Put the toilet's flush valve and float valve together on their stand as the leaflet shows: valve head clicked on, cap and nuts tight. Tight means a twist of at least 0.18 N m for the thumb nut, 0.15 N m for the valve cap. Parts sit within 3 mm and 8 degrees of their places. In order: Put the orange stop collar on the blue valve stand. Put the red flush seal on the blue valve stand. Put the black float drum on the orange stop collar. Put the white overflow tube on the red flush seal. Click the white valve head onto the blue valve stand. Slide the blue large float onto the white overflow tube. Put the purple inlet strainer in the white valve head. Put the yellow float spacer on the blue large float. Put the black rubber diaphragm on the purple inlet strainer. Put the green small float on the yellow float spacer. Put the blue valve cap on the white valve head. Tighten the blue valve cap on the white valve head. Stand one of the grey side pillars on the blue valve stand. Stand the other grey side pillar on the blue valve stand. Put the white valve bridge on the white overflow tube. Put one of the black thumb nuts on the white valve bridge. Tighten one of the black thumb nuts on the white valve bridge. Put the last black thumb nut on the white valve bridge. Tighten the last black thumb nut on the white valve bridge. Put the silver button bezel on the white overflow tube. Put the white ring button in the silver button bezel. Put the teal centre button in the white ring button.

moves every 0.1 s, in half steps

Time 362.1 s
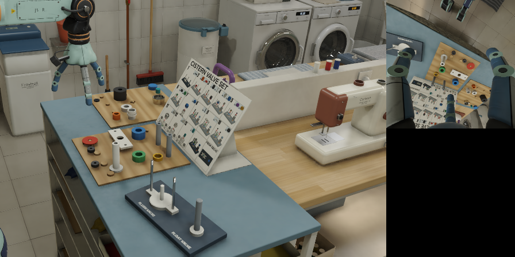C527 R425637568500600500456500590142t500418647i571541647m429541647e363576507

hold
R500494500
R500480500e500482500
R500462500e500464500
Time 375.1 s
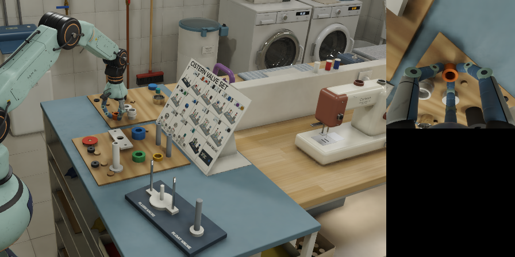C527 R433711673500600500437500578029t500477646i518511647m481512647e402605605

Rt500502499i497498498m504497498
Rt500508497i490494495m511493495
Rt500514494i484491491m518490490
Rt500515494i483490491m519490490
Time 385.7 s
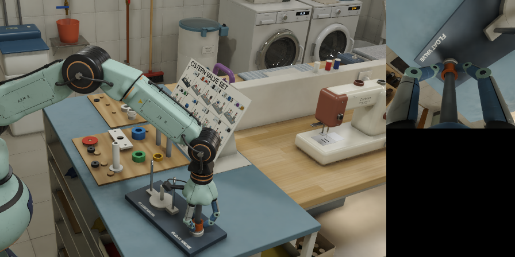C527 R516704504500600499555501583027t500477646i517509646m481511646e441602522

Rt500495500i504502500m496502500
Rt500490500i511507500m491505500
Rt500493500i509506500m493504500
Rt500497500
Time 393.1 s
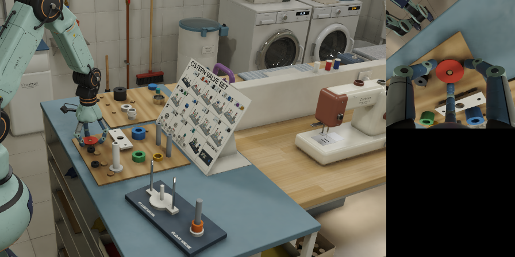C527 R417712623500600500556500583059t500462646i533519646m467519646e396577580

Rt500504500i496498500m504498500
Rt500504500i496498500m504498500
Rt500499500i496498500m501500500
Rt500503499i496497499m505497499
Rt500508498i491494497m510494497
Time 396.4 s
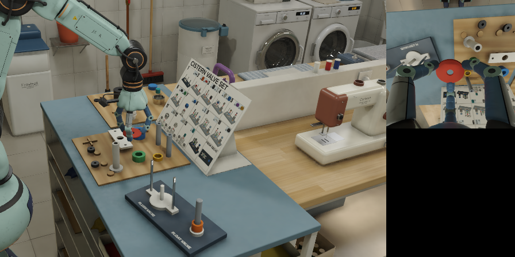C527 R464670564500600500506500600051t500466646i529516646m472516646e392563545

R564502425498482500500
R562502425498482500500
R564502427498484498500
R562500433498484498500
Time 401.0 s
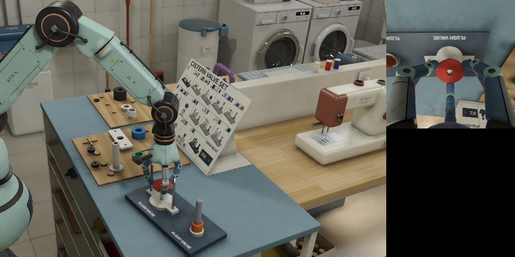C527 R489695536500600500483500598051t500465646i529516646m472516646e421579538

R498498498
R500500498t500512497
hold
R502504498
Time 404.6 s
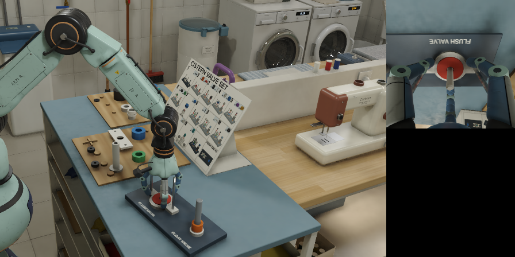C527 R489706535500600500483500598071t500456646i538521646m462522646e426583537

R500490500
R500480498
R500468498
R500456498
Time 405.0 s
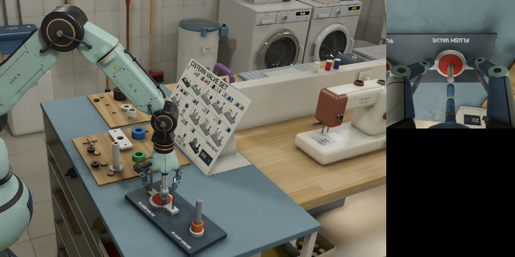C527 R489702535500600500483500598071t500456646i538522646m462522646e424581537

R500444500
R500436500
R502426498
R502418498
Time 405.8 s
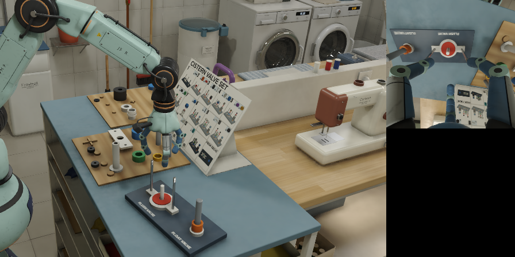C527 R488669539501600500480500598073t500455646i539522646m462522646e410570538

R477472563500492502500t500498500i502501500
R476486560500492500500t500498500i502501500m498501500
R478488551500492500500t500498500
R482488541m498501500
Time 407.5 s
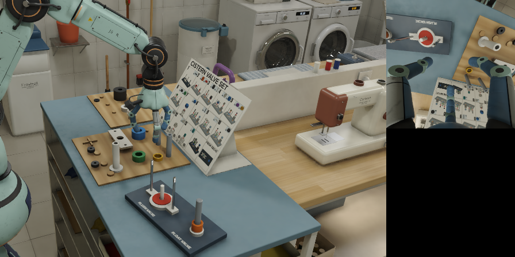C527 R478665562500600500472500596079t500453646i541524646m459524646e399567549

B498528501
B498531501
B497533500
B497535500
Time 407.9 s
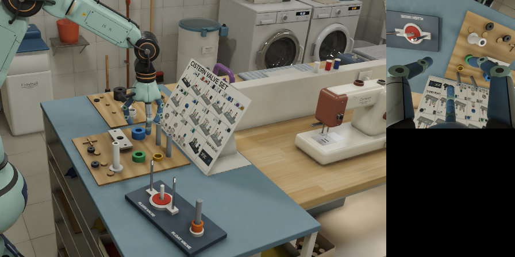C527 R471665573500600500472500596079t500453646i541524646m459524646e393567561

B497536500
B497536500
B498536501
B498535501
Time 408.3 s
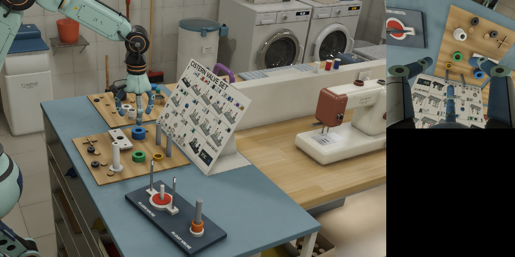C527 R463665587500600500472500596079t500453646i541524646m459524646e384567575

B497534500
B497532500
B498530500
B498526500
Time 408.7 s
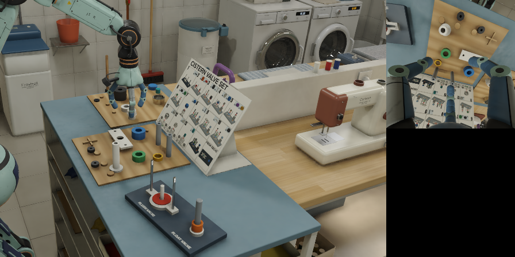C527 R455664600501600500471500596079t500453646i541524646m459524646e377567587

R502500500 B498523500
B499518501
B499513501
B499509500
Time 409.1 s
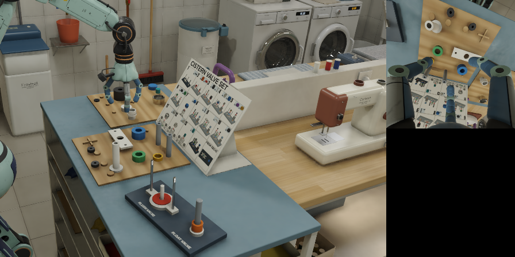C527 R451664607501600500471500596079t500453646i541524646m459524646e373567594

hold
hold
hold
hold
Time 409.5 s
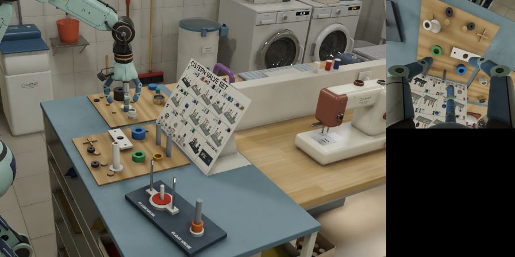C527 R451664608500600500471500596079t500453646i541524646m459524646e372567595

hold
hold
hold
hold
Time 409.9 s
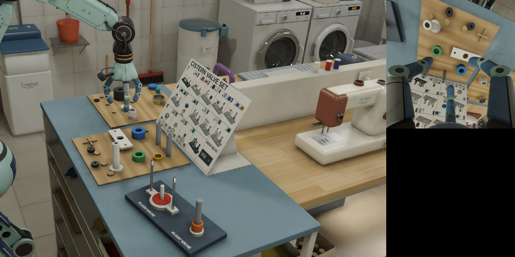C527 R451664608500600500471500596079t500453646i541524646m459524646e372567595

R498502508
R496502518
R492502529500498500500
R489504543
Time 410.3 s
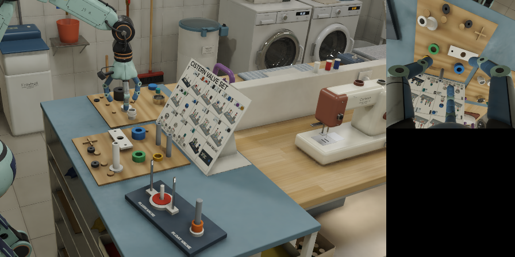C527 R450665611500600500471500596079t500453646i541524646m459524646e372567596

R486506558500498500500
R485508575500496500500
R485508585
R484510593502496500500
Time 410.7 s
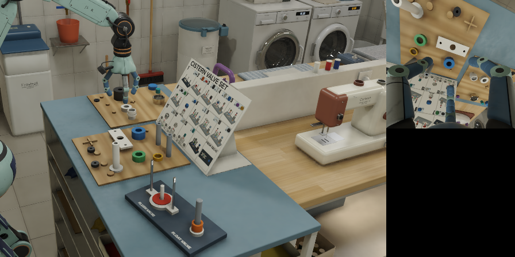C527 R447667630501600499469501595079t500453646i541524646m459524646e372568601

R484510593502496500500
R484512593500496500500
R484512593500496500500
R484514593502496500500
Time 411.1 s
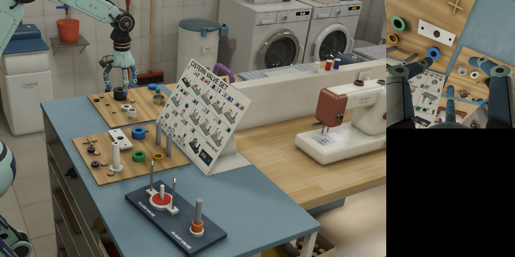C527 R443669650500600499466501594079t500453646i541524646m459524646e375571609

R482510592502496500500
R479508596502496500500
R480510598502496500500
R483512595502496500500
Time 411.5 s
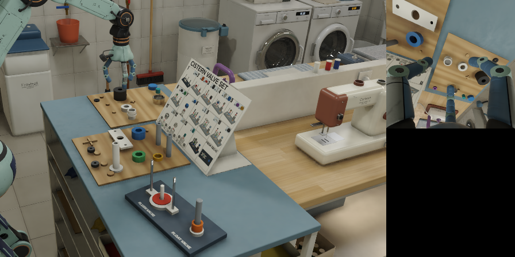C527 R440671669500600499463501593079t500453646i541524646m459524646e377576619

R484510593502496500500
R482508590502496500500
R482510592502496498500
R481512594500496500500
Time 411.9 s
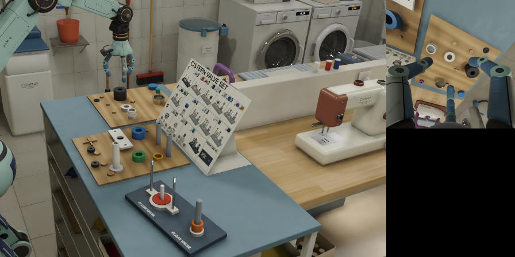C527 R436674691500600499460501592079t500453646i541524646m459524646e379584630

R483512595500496500500
R484514591502496500500
R483520586502496498500
R481528584502496498500
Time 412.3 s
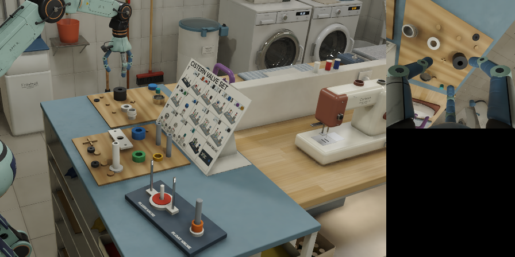C527 R433677709500600499458501591079t500453646i541524646m459524646e381596643

R484540570
R489550555502498500500
R493552535
R498552518
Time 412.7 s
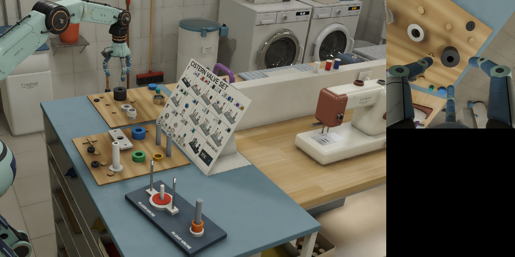C527 R430688722500600500456500590079t500453646i541524646m459524646e382608652

R499542506
R500534502
R500520498
R500510498
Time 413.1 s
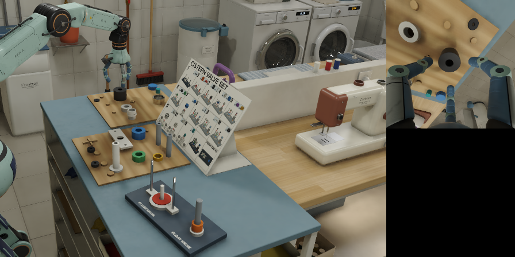C527 R430694722500600500456500590079t500453646i541524646m459524646e382611653

hold
hold
R500500500
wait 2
R500504500
R500510498t500501500i499499500m501499500
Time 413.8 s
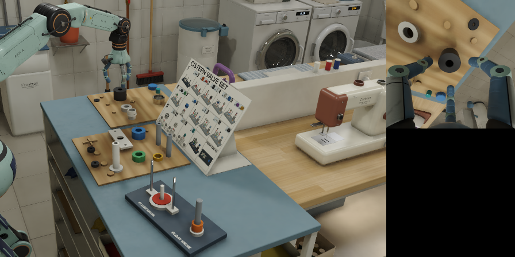C527 R430695722500600500456500590079t500453646i541524646m459524646e382611653

R498516498m501500500
R498520500
R498528500t500504500i495497500m506497500
R500532500t500501500i499500500m501499500
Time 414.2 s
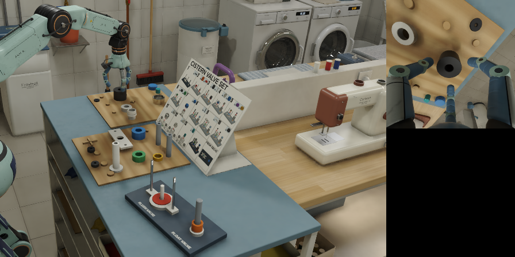C527 R430700722500600500456500590073t500455646i539522646m462522646e383612653

R500530500
R500526500m498501500
R500520500t500499500
R502516500
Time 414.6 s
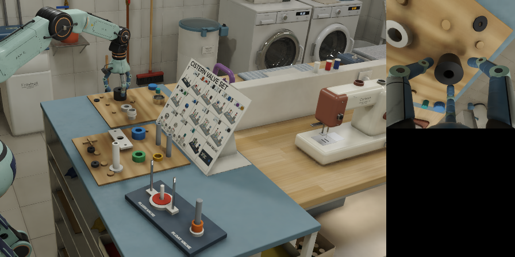C527 R430705722500600500456500590075t500454646i539523646m460523646e383615654

R500512500
R500508498
hold
hold
Rt500505500i496497500m504498500
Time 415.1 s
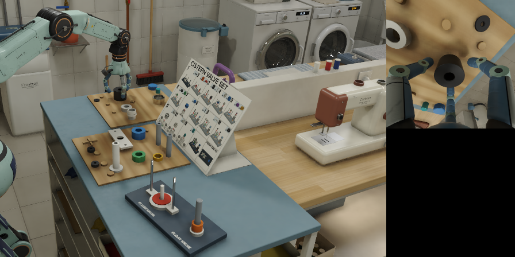C527 R430707722500600500456500590075t500454646i539523646m460523646e384615654

hold
Rt500505500i496497500m504498500
Rt500505500i496498500m504498500
Rt500505500i496498500m504498500
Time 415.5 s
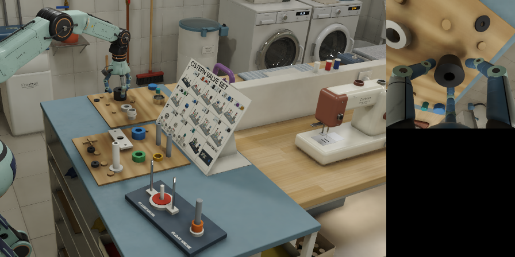C527 R430707722500600500456500590065t500460646i535520646m464521646e384615654

Rt500505500i496498500m504498500
Rt500505500i496498500m504498500
Rt500505500i496498500m504497500
Rt500505500i496498500m504497500
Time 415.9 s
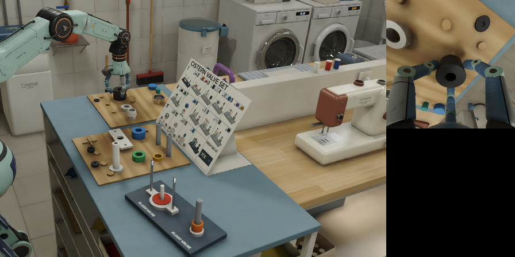C527 R430707722500600500456500590055t500465647i531518646m468519646e384615654

Rt500501500i499500500m501499500
Rt500506498i492495498m508495498
Rt500512496i485491495m515491495
Rt500516494i480488492m520488492
Rt500515495
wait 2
R498492500
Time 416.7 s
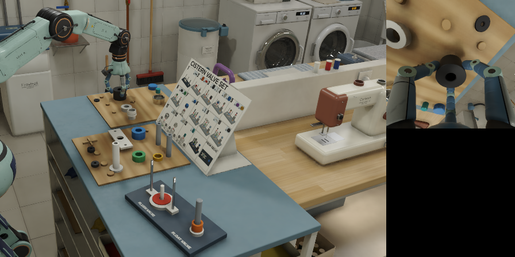C527 R430707722500600500456500590051t500468646i529517646m470517646e384615654

R496482499
R497466495
R497454493
R498438491
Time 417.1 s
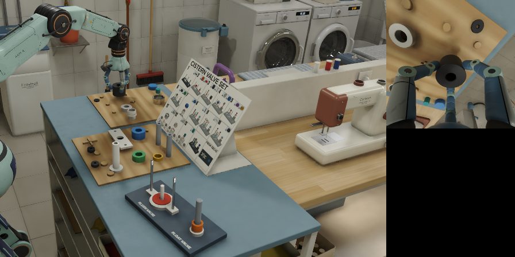C527 R430702721500600500456500590051t500468646i529517646m470517646e382611653

R498424487
R500416478
R505410464
R513420447
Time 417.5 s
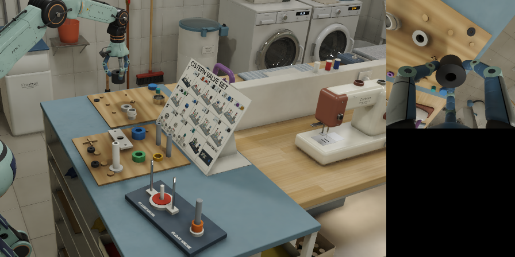C527 R430682716501600501456500590051t500468646i529517646m470517646e380600647

R520438433
R524454423
R525462415
R528476412
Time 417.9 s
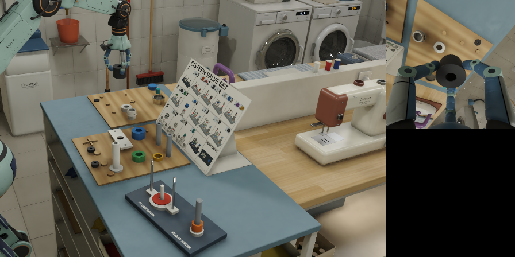C527 R434671700501600501456500590051t500468646i529517646m470517646e379588635

R531486408
R532494411i482488492m519490493
R534494413
R536496409
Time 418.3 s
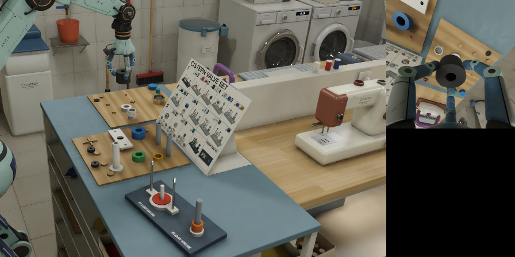C527 R441669680500600501456499590050t500468646i529517646m471517646e379580624

R535496407
R534498411
R534500413
R536500413
